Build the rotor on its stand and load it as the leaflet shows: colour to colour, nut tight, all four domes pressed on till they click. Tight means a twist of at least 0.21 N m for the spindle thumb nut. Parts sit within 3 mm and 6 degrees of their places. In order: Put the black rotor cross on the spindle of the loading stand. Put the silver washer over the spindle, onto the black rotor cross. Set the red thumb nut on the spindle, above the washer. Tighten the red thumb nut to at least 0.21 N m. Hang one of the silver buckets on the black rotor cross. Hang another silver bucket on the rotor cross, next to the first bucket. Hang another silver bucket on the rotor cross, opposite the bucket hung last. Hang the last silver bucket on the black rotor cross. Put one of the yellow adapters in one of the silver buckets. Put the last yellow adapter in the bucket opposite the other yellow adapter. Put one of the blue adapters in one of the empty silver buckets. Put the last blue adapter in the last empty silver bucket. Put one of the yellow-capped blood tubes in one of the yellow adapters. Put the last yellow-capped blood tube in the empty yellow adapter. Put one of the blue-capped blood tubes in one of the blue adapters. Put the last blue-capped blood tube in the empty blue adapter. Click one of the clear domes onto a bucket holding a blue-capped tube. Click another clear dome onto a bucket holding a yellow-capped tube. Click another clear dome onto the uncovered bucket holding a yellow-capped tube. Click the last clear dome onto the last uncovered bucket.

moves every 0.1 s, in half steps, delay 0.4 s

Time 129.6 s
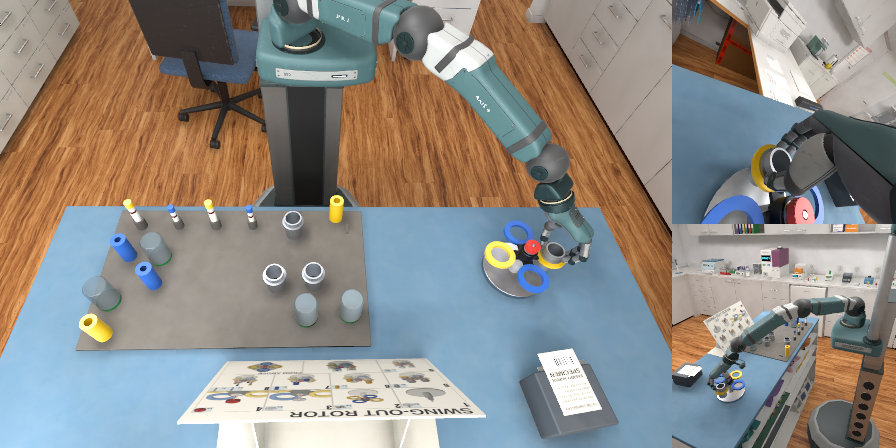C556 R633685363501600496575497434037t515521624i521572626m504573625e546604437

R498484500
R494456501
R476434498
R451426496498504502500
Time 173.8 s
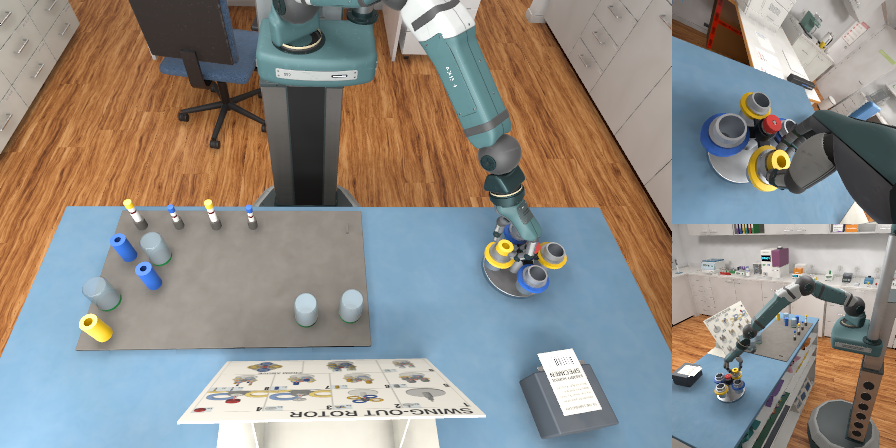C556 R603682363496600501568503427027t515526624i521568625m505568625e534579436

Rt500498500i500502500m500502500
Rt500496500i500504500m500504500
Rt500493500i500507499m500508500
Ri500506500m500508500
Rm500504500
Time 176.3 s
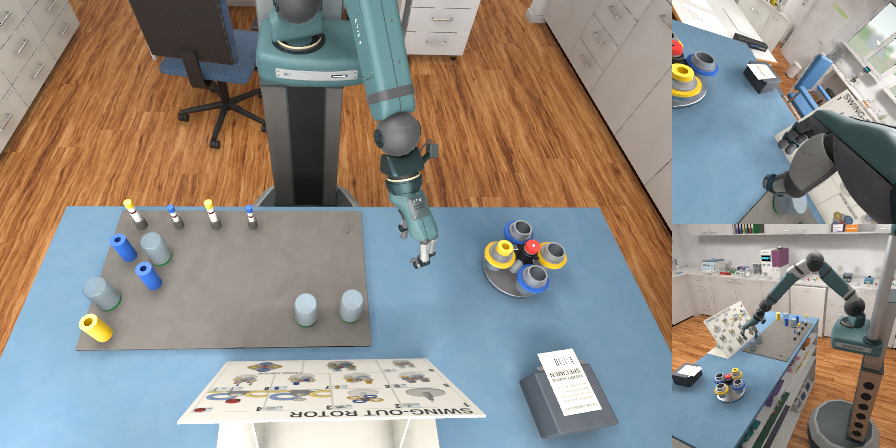C556 R541666352498600501536502407044t515518624i521576625m504577625e505555439

R388512478500520500500
R386510478500520500500
R386508478500520500500
R388510478498520500500
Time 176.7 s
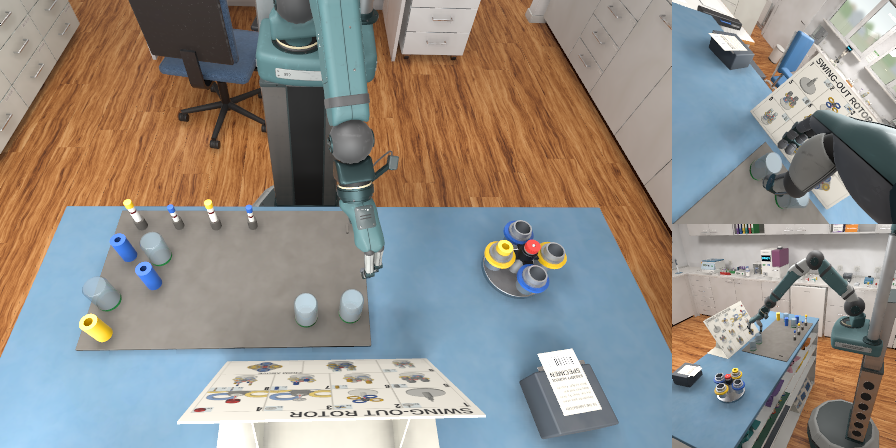C556 R518668347499600502521502402044t515518624i521576625m504577625e496555437

R388512478498520500500
R388510478500520500500
R386510478500520500500
R386510478498520500500
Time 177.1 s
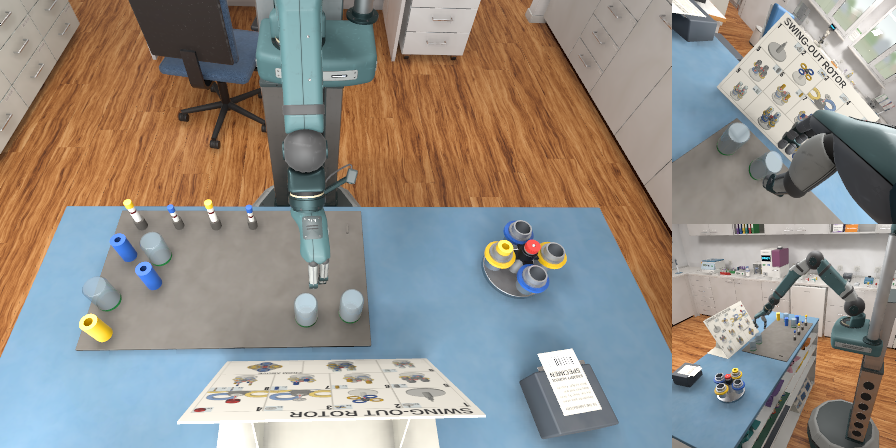C556 R494670343499600502505502400044t515518624i521576625m504577625e487556434

R388510480498520500500
R388510480500518500500
R388510480500518500500
R388510480498518500500
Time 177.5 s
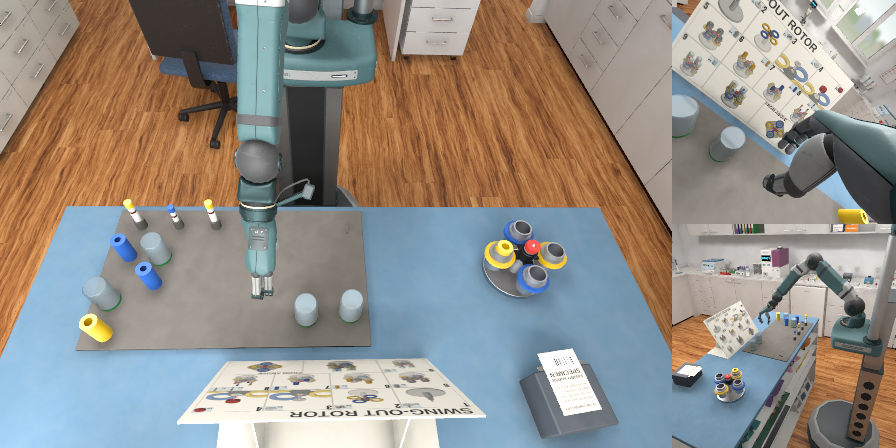C556 R471673338500600502490502401044t515518624i521576625m504577625e477560431

R388510480498516502500
R388510480498516502500
R388510480498516500500
R390510480498516500500
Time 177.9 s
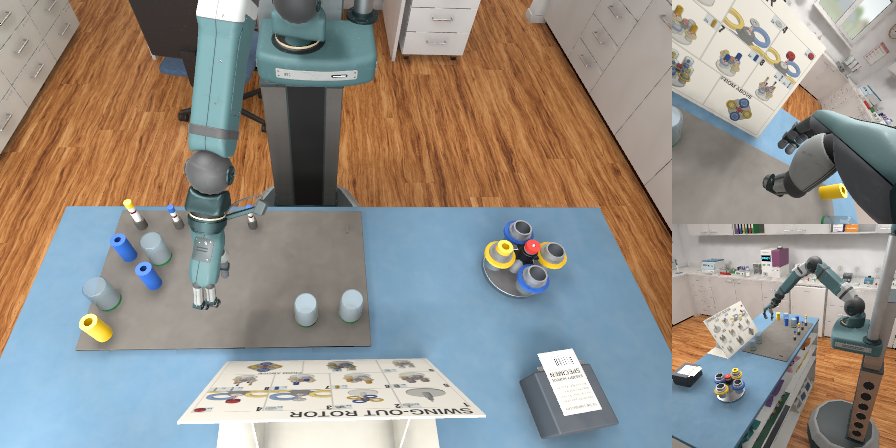C556 R447675334500600502476502403044t515518624i521576625m504577625e467566428

R390510480498514500500
R390512480498514502500
R392512480498514500500
R400512483498512500500
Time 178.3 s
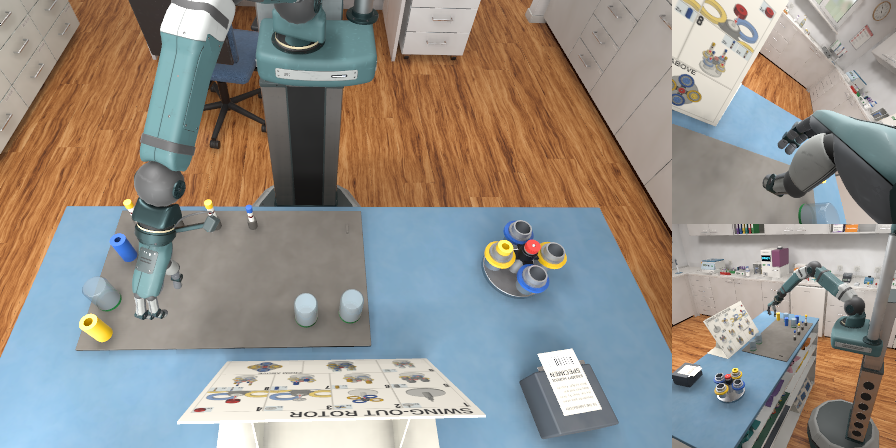C556 R423677329500600501464501407044t515518624i521576625m504577625e457575425

R414512484498510502500
R435516488498506502500
R459524494498504500500
R480522498
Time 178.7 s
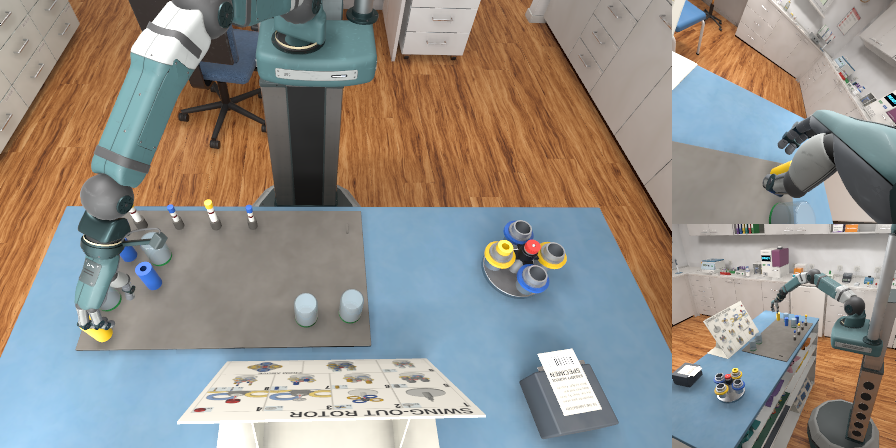C556 R400680325501600501454501411044t515518624i521576625m504577625e447589423

hold
R498502500
R500500500500500500500
hold
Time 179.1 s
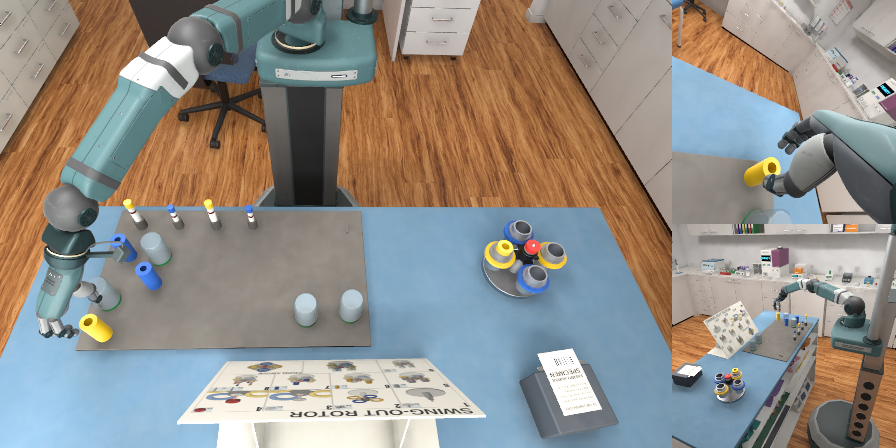C556 R386684322500600500449501414044t515518624i521576625m504577625e441606422

hold
R500514500
R500524500
R502528500
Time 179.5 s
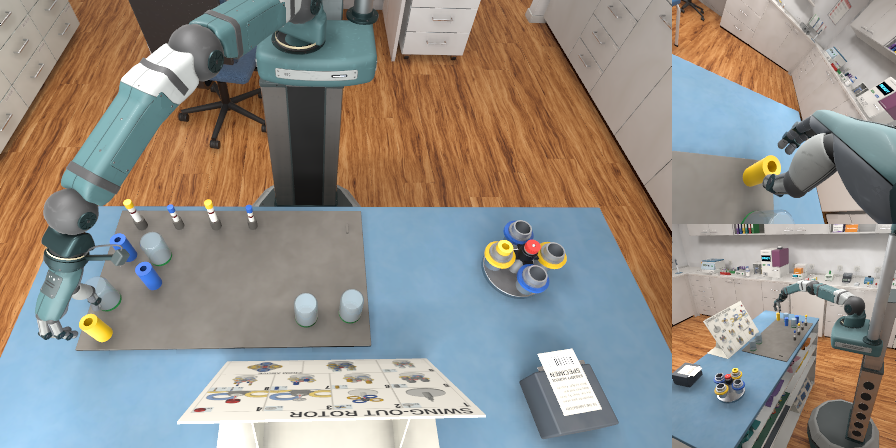C556 R385685322500600500448500414044t515518624i521576625m504577625e440608422

R502520500
R502512502
R500504500
hold
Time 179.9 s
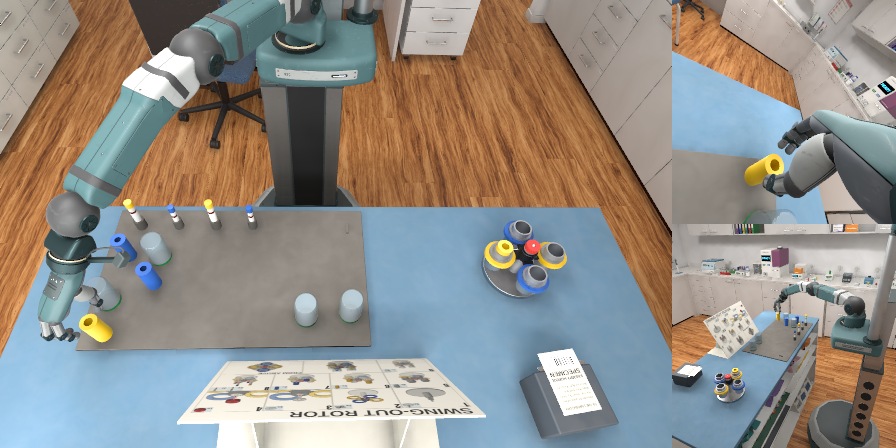C556 R385688322500600500448500414044t515518624i521576625m504577625e440610421

hold
hold
hold
hold
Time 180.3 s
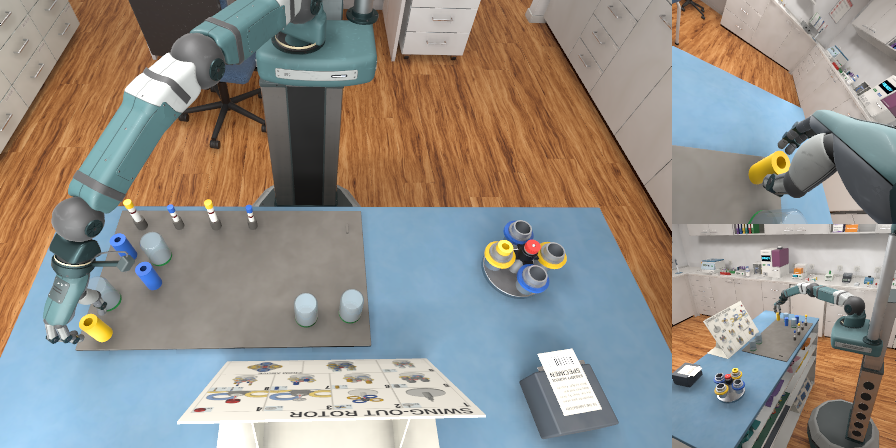C556 R385691322500600500448500414044t515518624i521576625m504577625e440612421

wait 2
Rt500512500i500488500m500489500
hold
Rt500505500i500494500m500490500
Ri500499499m500501500
Rt501507499i500496499m500500499
Rt501513497i500493498m500499499
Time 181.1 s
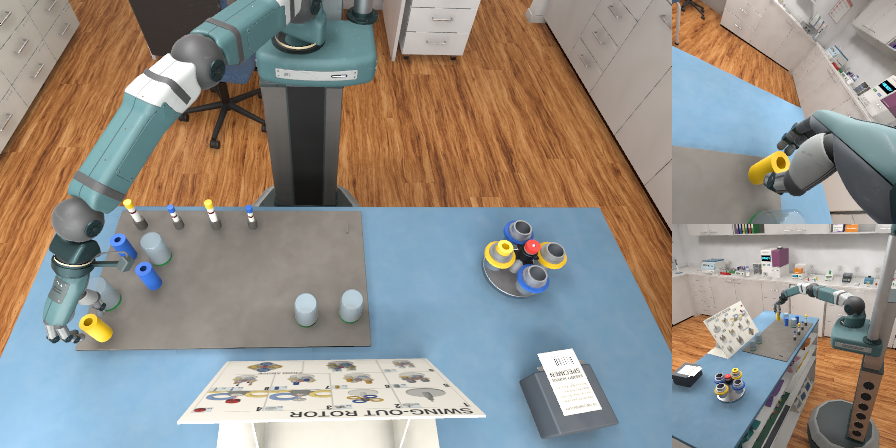C556 R385691322500600500448500414032t515523624i521570626m504571625e440612421

Rt501516496i500491498m500496499
Rt501514496
R500498500i499489497m500494498
R500496500
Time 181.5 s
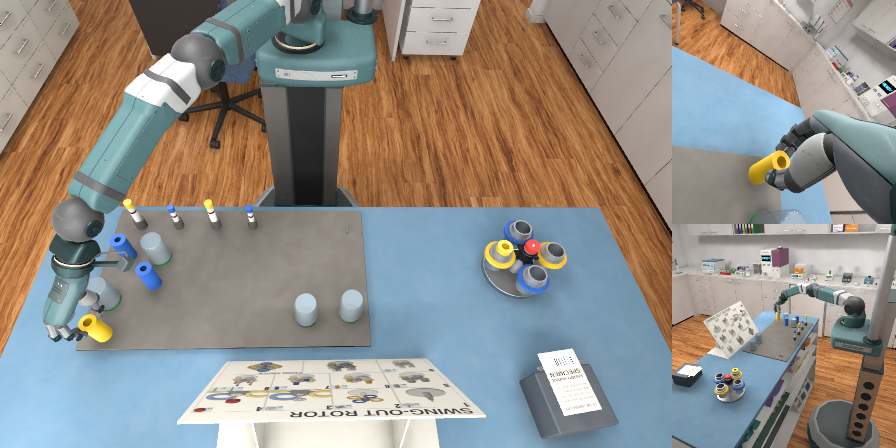C556 R385691322500600500448500414028t515525625i521567625m504569625e440612421

R500488500
R500474500i499490498m500495499
R500464500
R500458500
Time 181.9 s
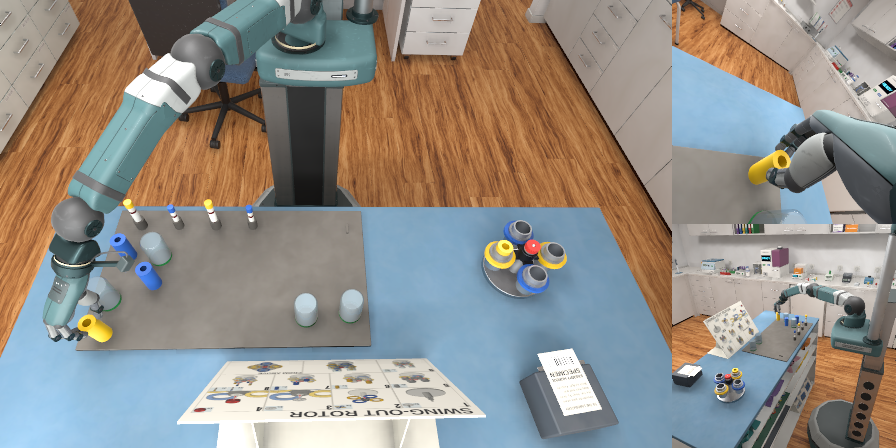C556 R385690322500600500448500414026t515527624i521566625m504569625e440612421

R500468500
R500484500
hold
hold
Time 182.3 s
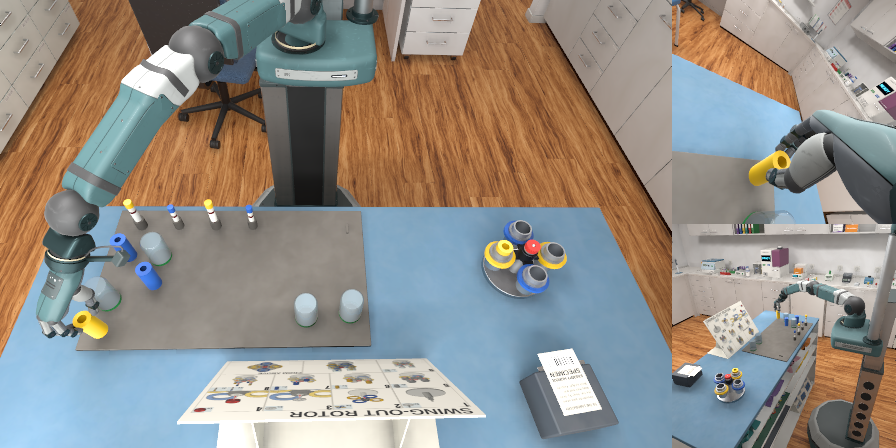C556 R385685322500600500448500414026t515526624i521566626m504568625e440608421

R514484503500498500500
R533468507500496500500
R557466511500494500500
R579476513500490500500
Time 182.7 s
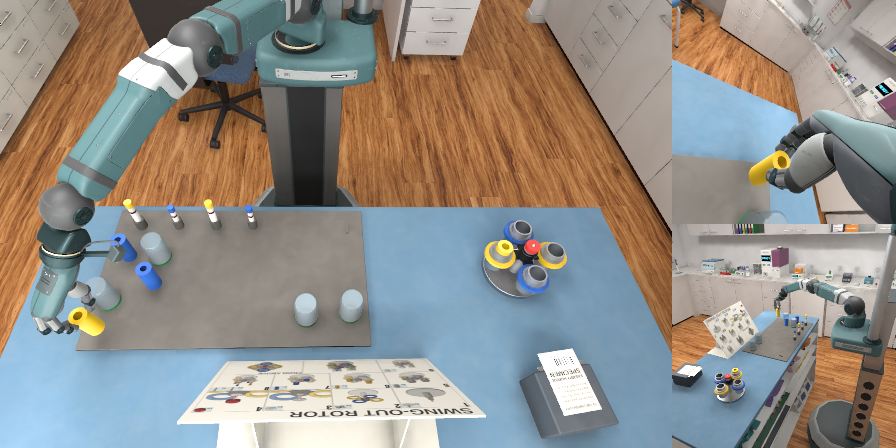C556 R385682322500600500448500414026t515526624i521566626m504568625e440605422

R594482516500488500500
R604486519500488500500
R608488520500486500500
R610490518502486500500
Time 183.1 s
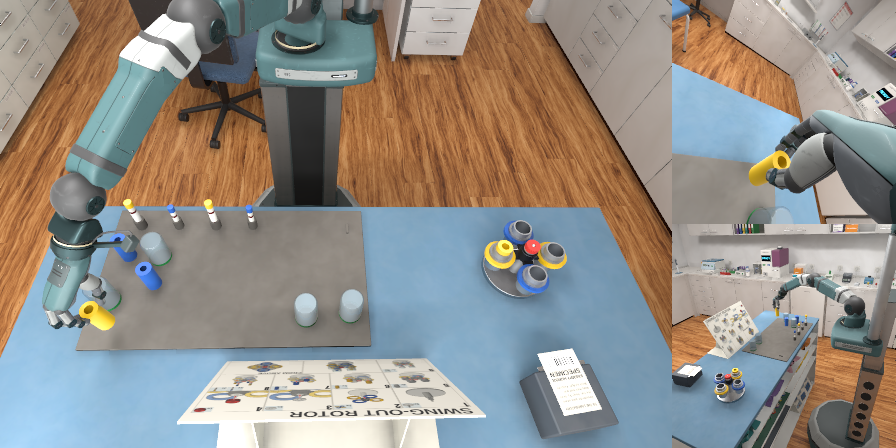C556 R394676324500600500451500413026t515526624i521566626m504568625e444594423

R610490516502486498500
R610490516502486498500
R610490518500484500500
R612490518500484500500
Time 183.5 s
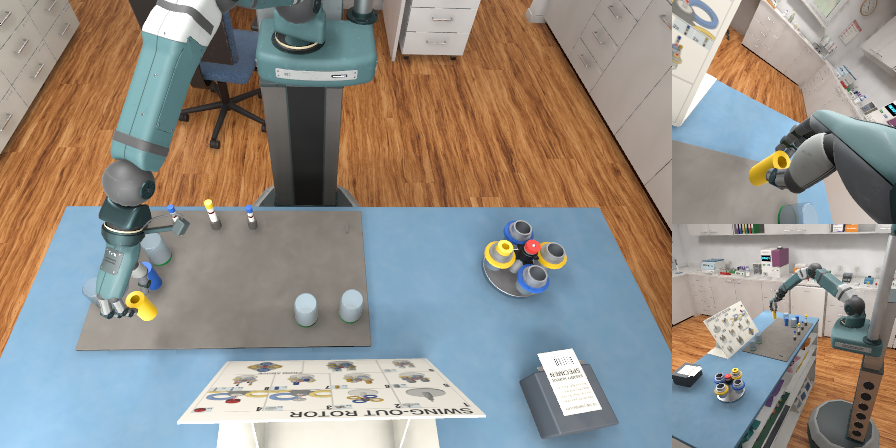C556 R416673328499600499461499408026t515526624i521566626m504568625e453577425

R612490516500484500500
R612492516502482500500
R612492518502482500500t500514496i500490497
R612490518500482498500
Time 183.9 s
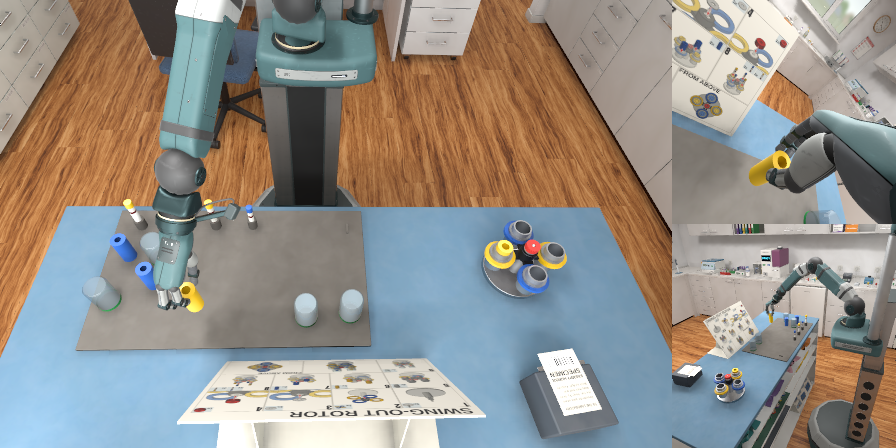C556 R439671331500600499472499404026t515526624i521566626m504568625e463567428

R612490518500482498500
R610490518500482500500
R610490518500480500500
R612490518500480500500
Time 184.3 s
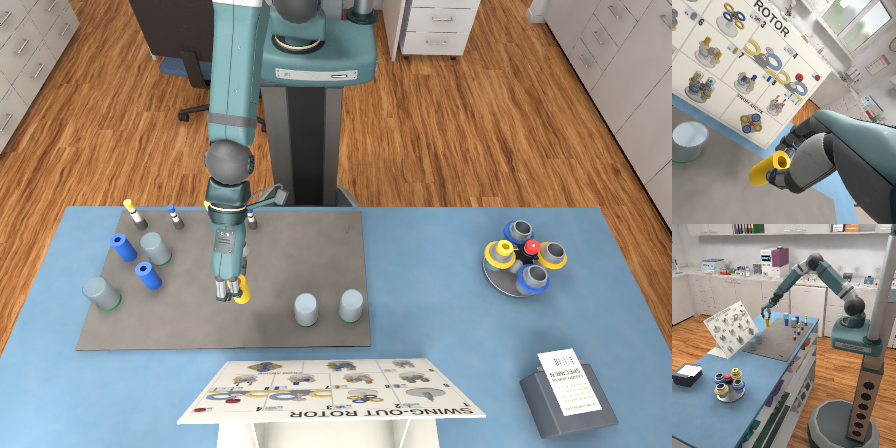C556 R463669335500600499485499401026t515526624i521566626m504568625e473561431

R612490518500480498500
R612492518500480498500
R612490518500480500500
R612490520502480500500
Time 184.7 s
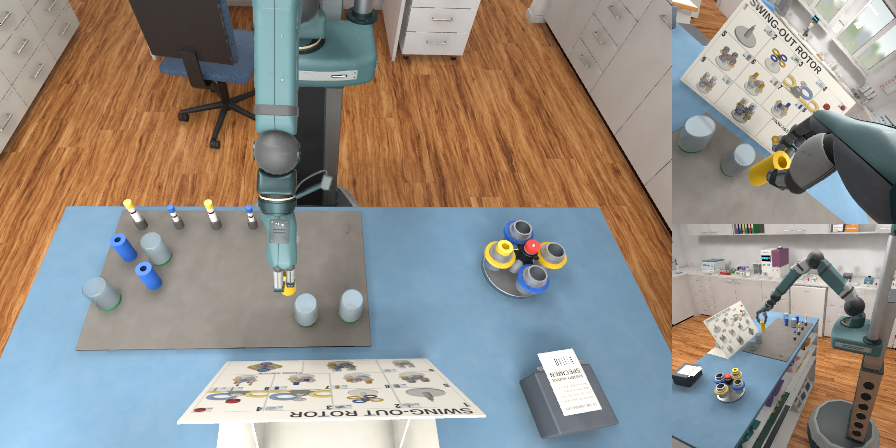C556 R486667339500600498499498400026t514526624i521565626m504568625e482557434

R612490520502480498500
R612490520500480498500
R612490520500480498500
R612490520500480498500
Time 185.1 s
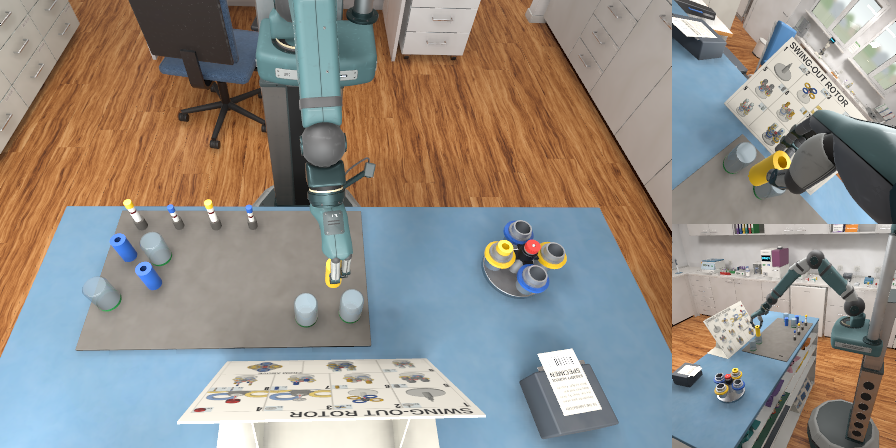C556 R510665342500600498514498401026t514526624i521565625m504568625e491555436

R612492520500480498500
R612492520500480498500
R610490520500480498500t502514497
R610488520500482498500
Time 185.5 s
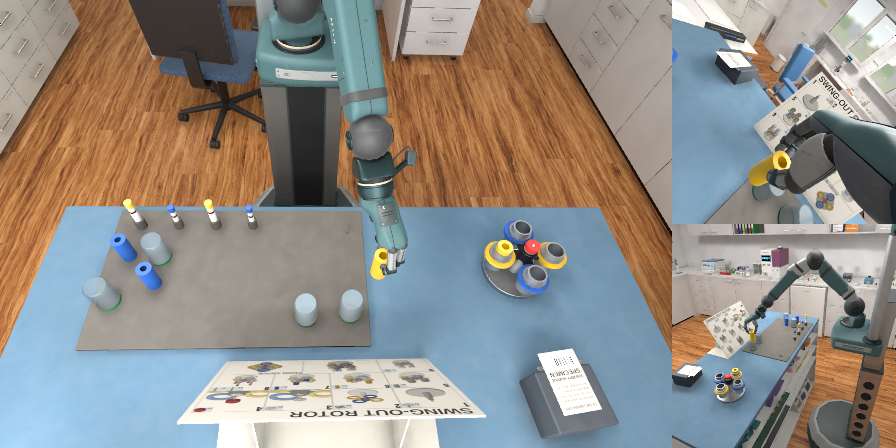C556 R533663346501600499529498404026t514526624i521565625m504568625e500554438

R610490520500482498500
R612490520500482498500
R610492522500482500500
R610490522500482498500
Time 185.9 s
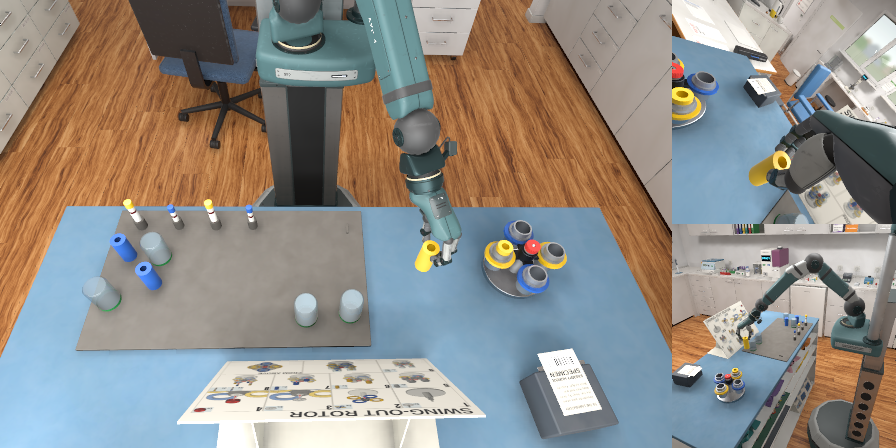C556 R557661350501600498542498409026t514526624i521565625m504568625e509556439

R610490520498484498500
R610490520500484498500
R610490520500484498500
R610490520500486498500
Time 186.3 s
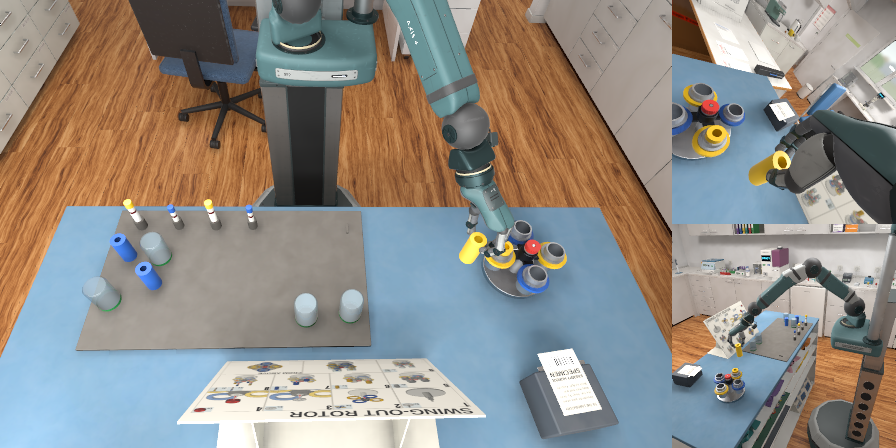C556 R580660354501600499554498416026t515526624i521565625m504568625e518561440

R608494520500486498500
R606500521498486498500
R602512519498488498500
R592522518500490498500
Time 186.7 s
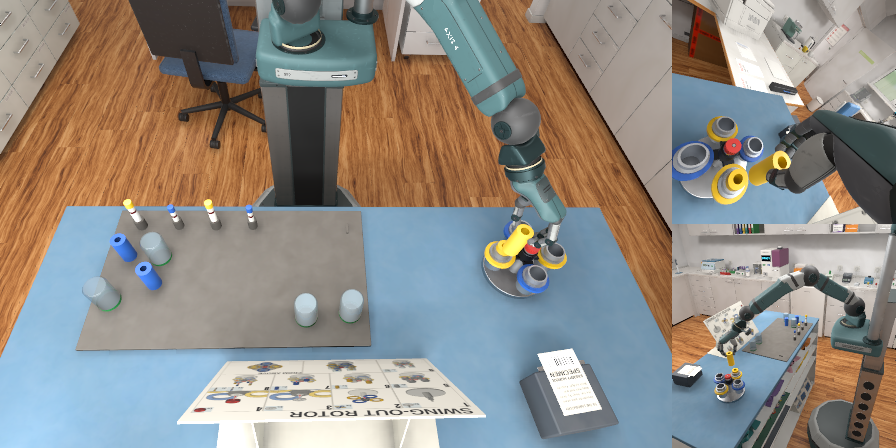C556 R604657357502600499564498423026t515526624i521565625m504568625e529568440

R562536515500492498500
R531542507
R512528503
hold
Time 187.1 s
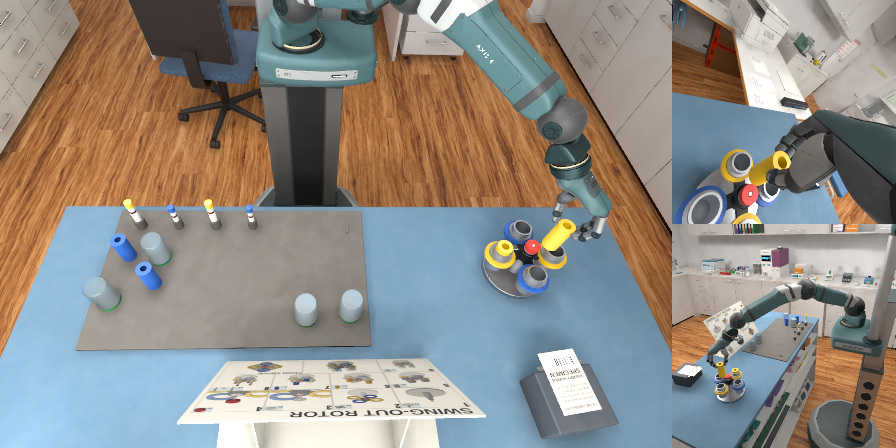C556 R627659361502600499571498429026t515526624i521565625m504568625e539582439

hold
hold
hold
R496502500
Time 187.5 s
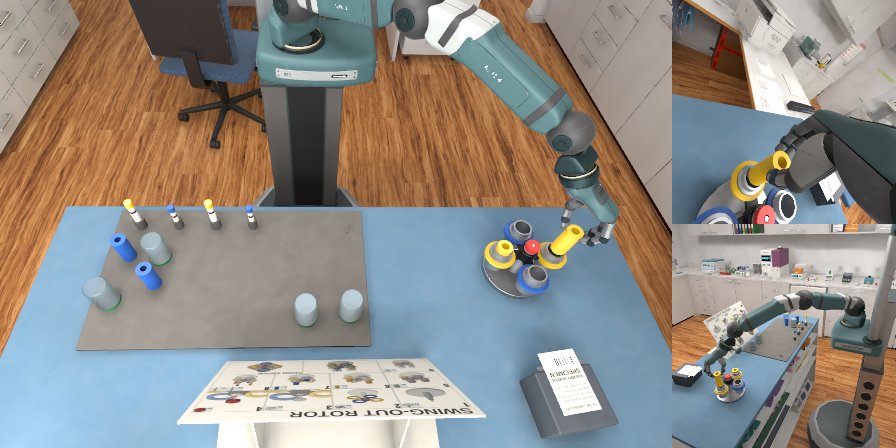C556 R633666362503600499573497431026t515526624i521565625m504568625e545594439

R496504500
R496508500
R498514500
hold
R500504500
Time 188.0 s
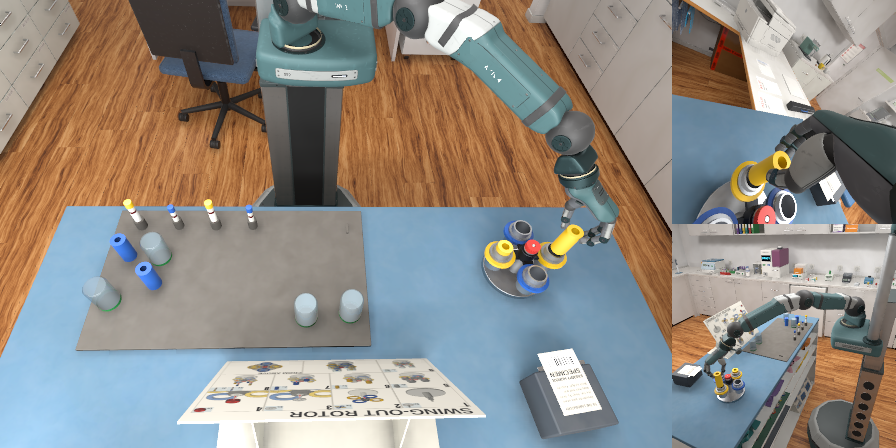C556 R633666363503600499573497431026t515526624i521565625m504568625e544593439

hold
Rt503514496m501495498
R500502500
R500518500
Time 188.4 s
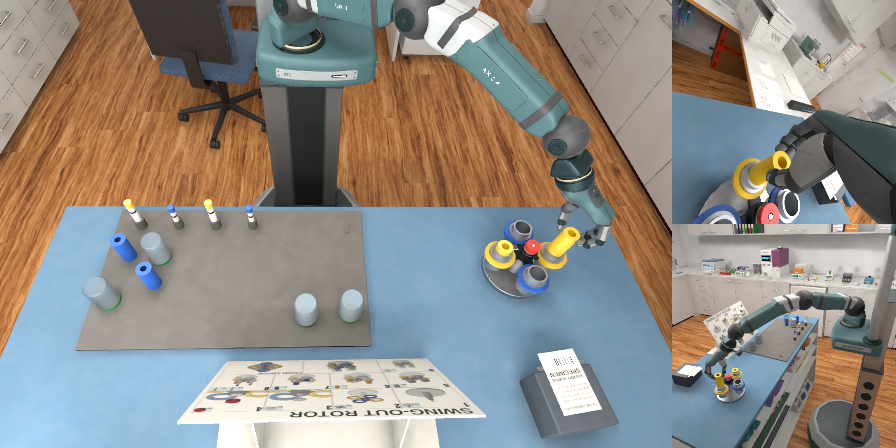C556 R633668363503600499573497431026t515526624i521565625m504568625e544594438

R500538500
R500550500
R500552500
R498542500
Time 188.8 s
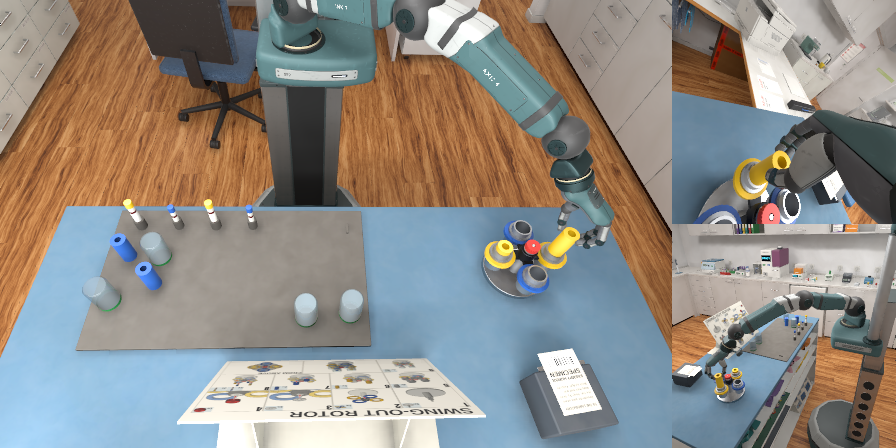C556 R633669363503600499573497431026t516526624i521565625m505568625e545594438

R498530500
R498516502
hold
R500498500t500514496
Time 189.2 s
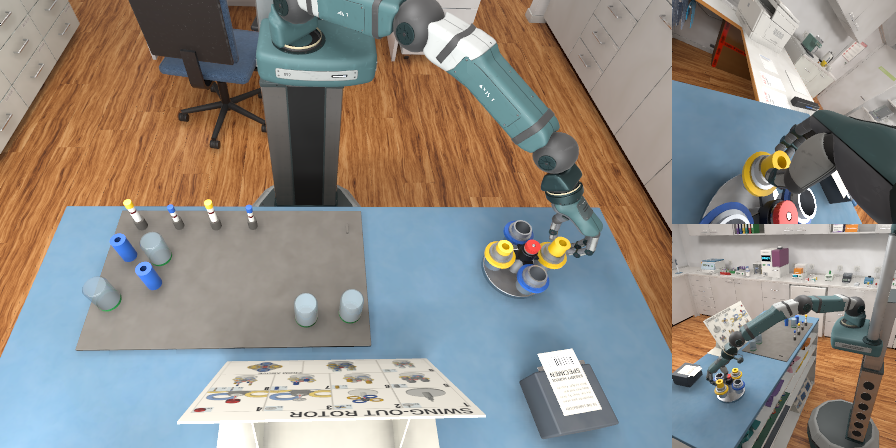C556 R633679363503600499573497431026t516526624i521565625m505568625e546600438

hold
Rt500511498i499493498m500497499
Rt501504500i500498500m500499500
Rt501499500i500501500m500501500
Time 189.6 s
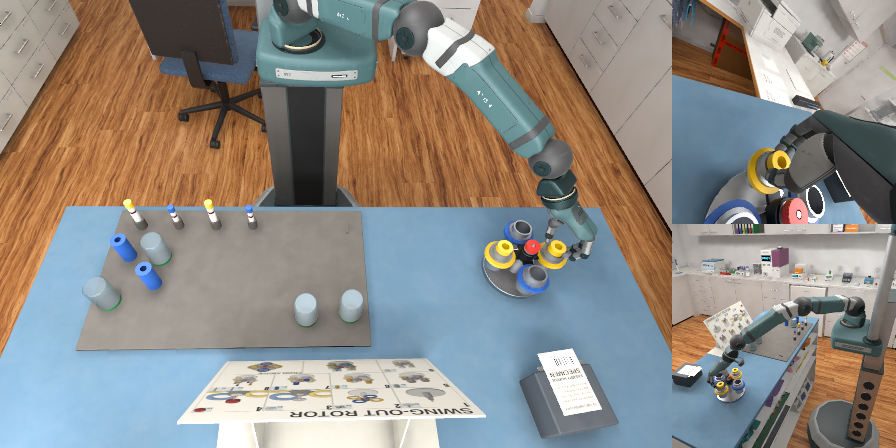C556 R633682363503600499573497431026t516526624i521565625m505568625e546602437

Rt501497500i500503500m500503500
Rt500495500i500505500m500505500
Rt500492500i500511500m500508500
Rt499495500i500508500m500505500
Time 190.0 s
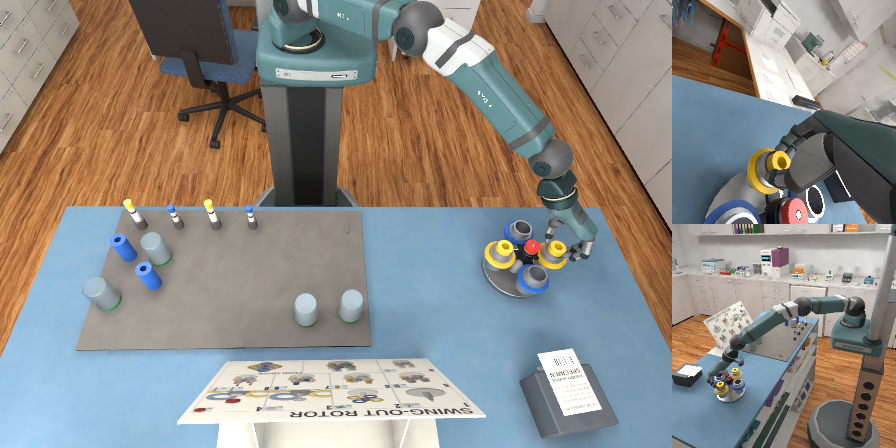C556 R633682363503600499573497431027t516525625i521566626m505568625e546602437

hold
hold
hold
R498494500
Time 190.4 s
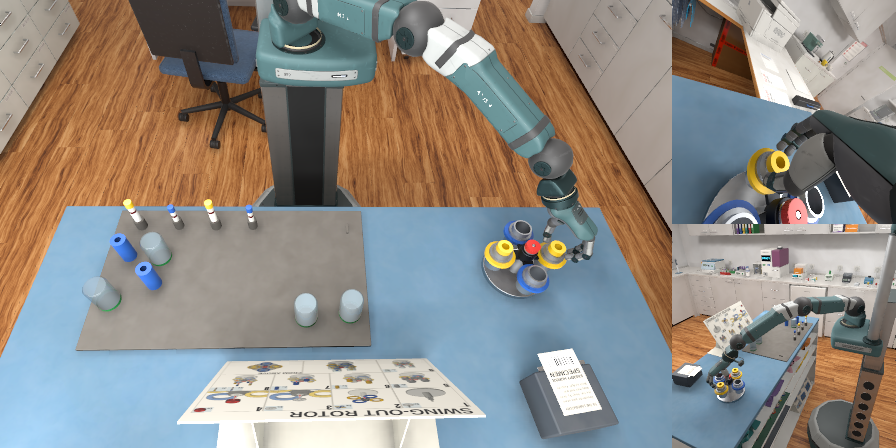C556 R633682363503600499573497431042t516518624i521574626m505575625e546602437

R494468501
R486440499500502500500
R460430498500504500500
R433434496500506500500
R411452496500510502500
R397474493502512502500
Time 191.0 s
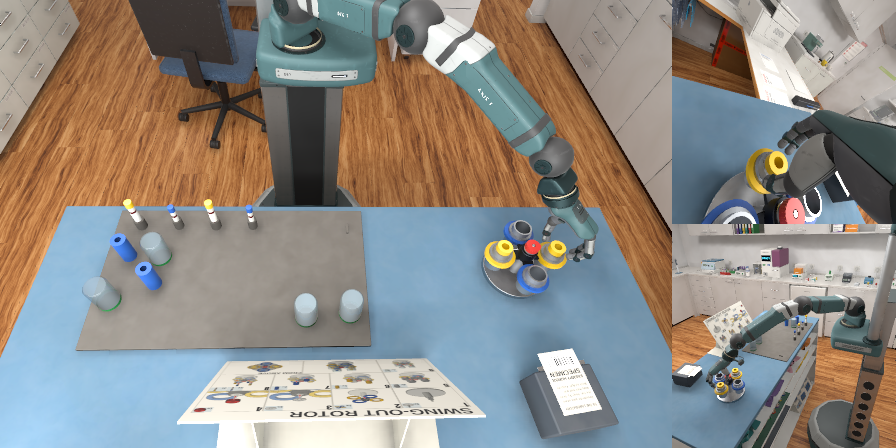C556 R632679363503600498572497431044t515517624i521577626m505576625e545599438

R391492494502512502500
R389504492502514502500
R387508492502514502500
R387508492500514502500
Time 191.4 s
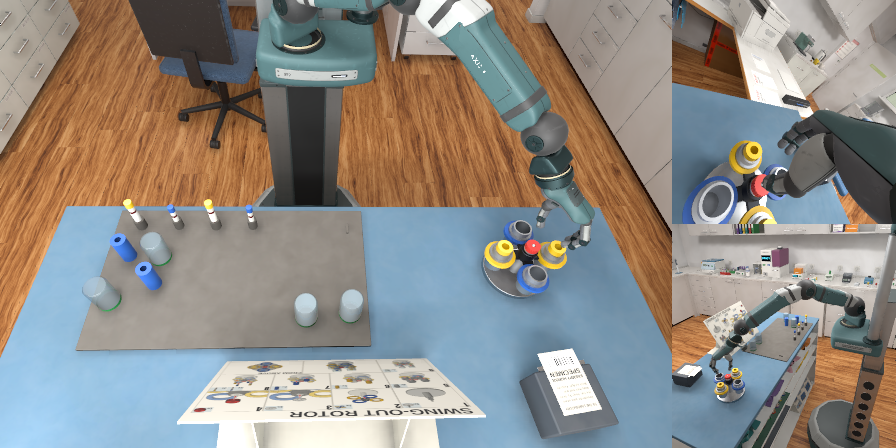C556 R619666362503600498569496428044t515517624i521577626m505576625e538580439

R387508492500514502500
R387510492502516502500
R387510490502516502500
R387508490500518502500
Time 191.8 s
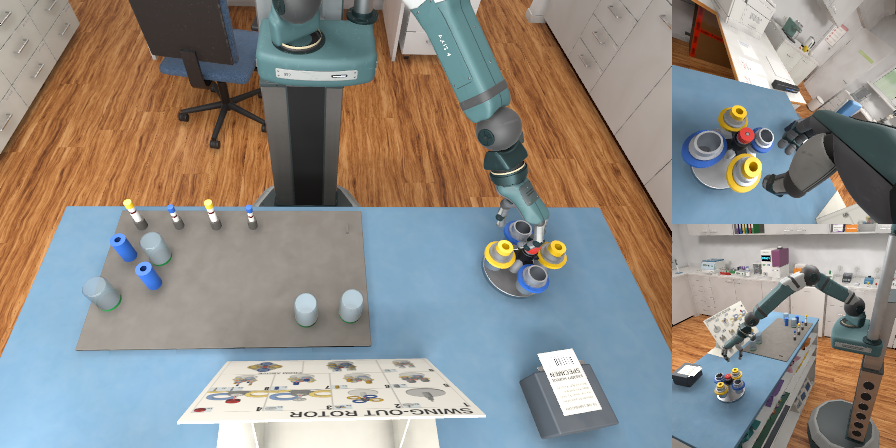C556 R596666361503600498561497421044t515517624i521577626m505576625e527566440

R387508492500518502500
R387510492502518502500
R387510490502520502500
R387508490500520500500
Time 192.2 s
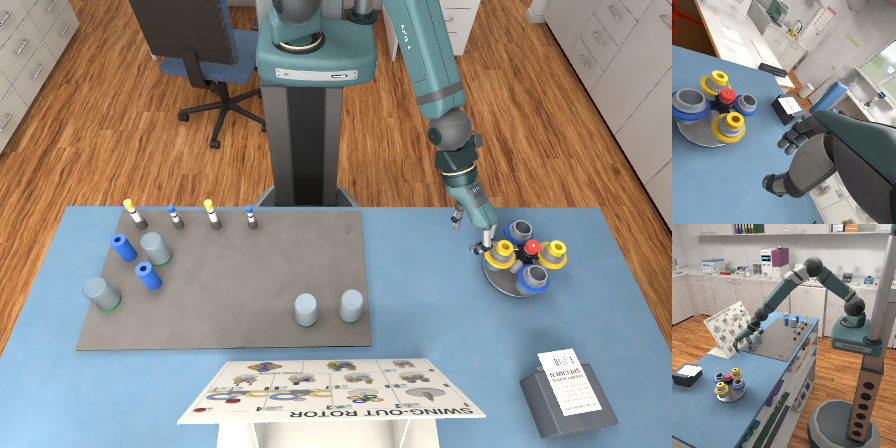C556 R572668360502600498552497414044t515517624i521577626m505576625e517559441

R385508492500520502500
R385508492500520502500
R387508492500520502500
R387510492500522502500
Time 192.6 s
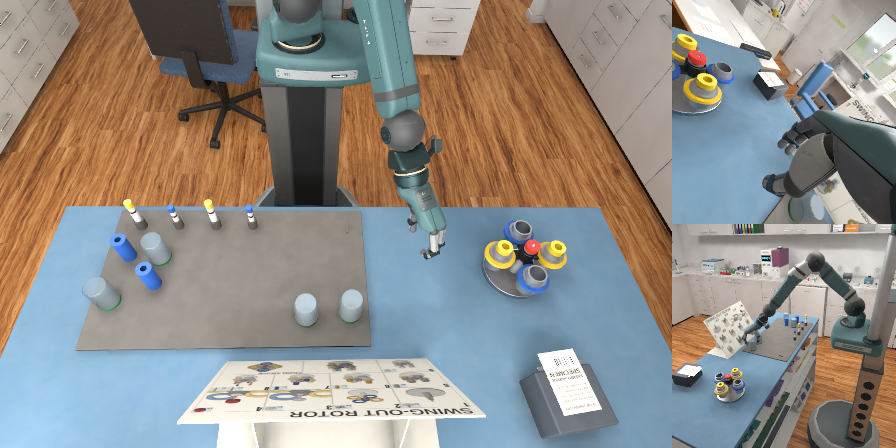C556 R548670359502600499539498408044t515517624i521577626m505576625e508554441

R385510492500522500500
R385508492500522502500
R385508492502522502500
R385508492502522502500
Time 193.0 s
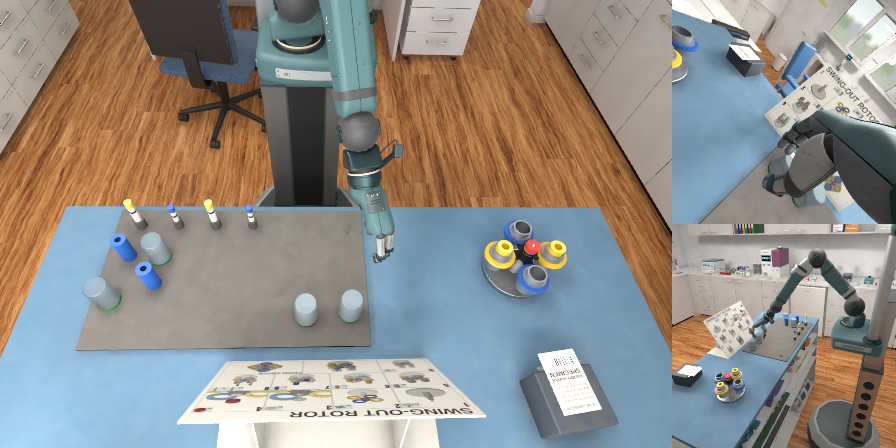C556 R524672358501600498525498403044t515517624i521577626m505576625e498552440

R383508492500522500500
R383508492500524500500
R383508492500522500500
R385510492500522502500
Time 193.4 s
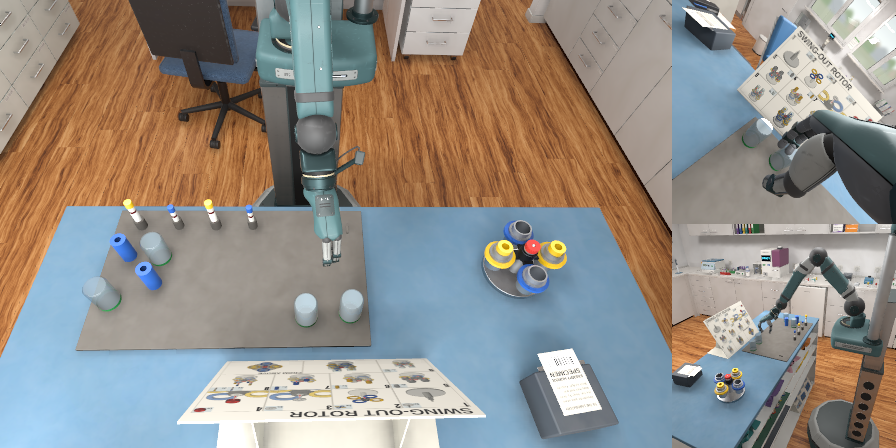C556 R500673357501600499508499400044t515517624i521577626m505576625e489552439

R385510494500522502500
R385508494500522502500
R383508494500522502500
R383508494500520500500
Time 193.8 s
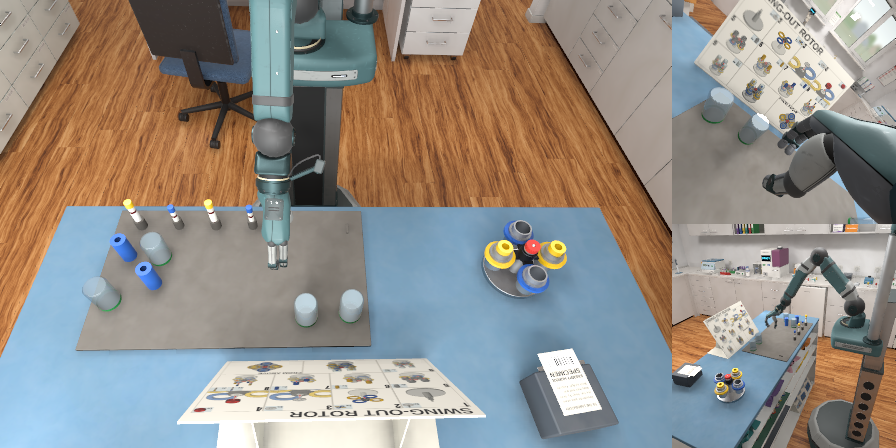C556 R476675355501600499491499400044t515517624i521577626m505576625e479553438

R385508496500520502500
R387508496500520500500
R387510496500518500500
R385510494500518502500
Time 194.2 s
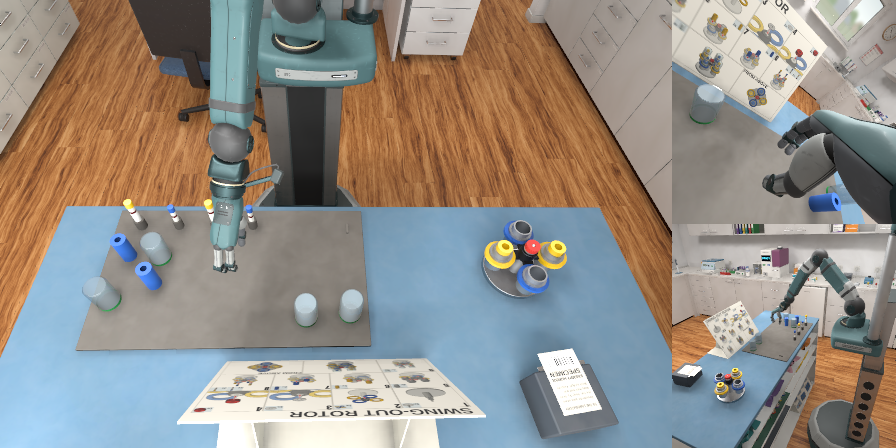C556 R452677354500600499475499403044t515517624i521577626m505576625e469556436

R385512496500518502500
R393514496500516500500
R419520497500512500500
R452526500500506502500
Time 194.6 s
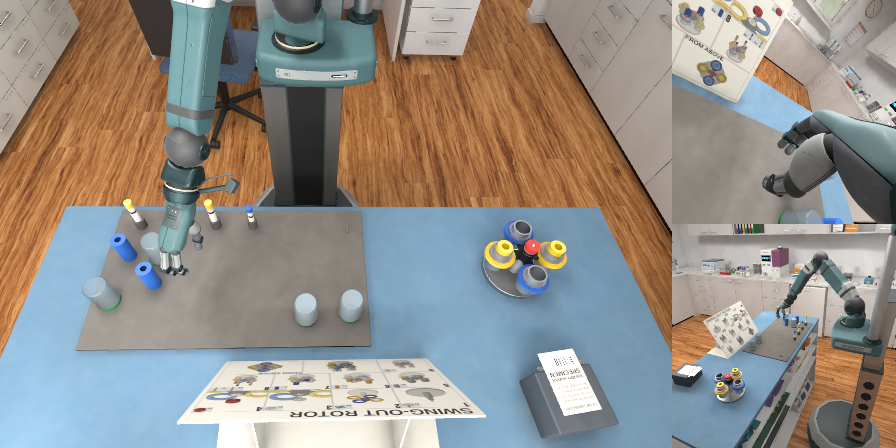C556 R428679353500600500460500408044t515517624i521577626m505576625e459561435

R478518502
hold
R498500500
hold
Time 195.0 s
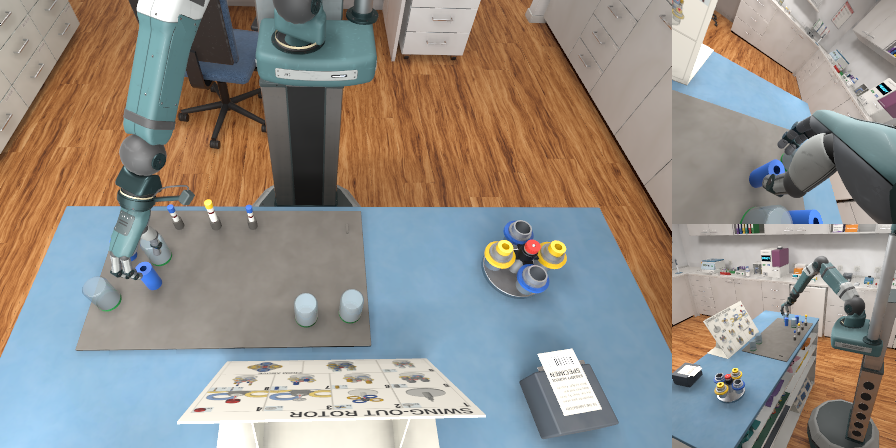C556 R407683352501600500450501413044t515517624i521577626m505576625e449568433

R500502500
R500512500
R500524500
R500526500
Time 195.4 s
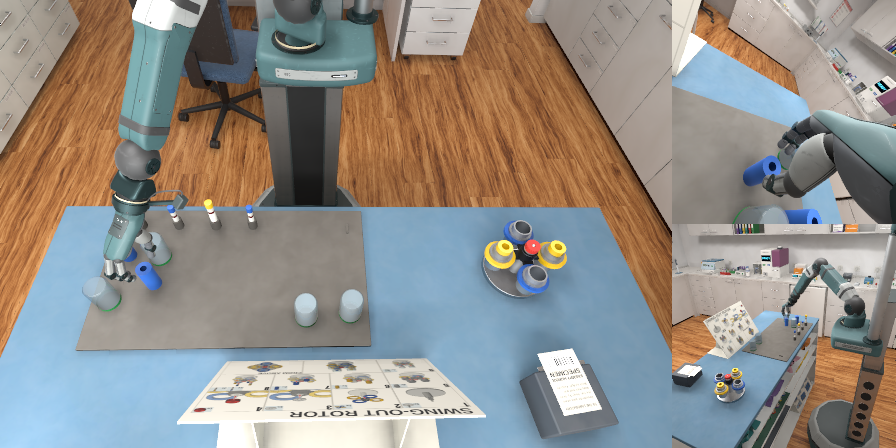C556 R404685352500600500449500414044t515517624i521577626m505576625e448570432

R500520500
R502512502
hold
R500500500
